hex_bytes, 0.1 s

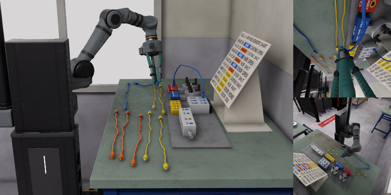R 46 464 1822, 10 91 -39, 77 18 61, 18. Base. Camera 1444, 0 29 96, 100 1 0

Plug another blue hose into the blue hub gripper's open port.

8208417DA7838368C1FFF800800800
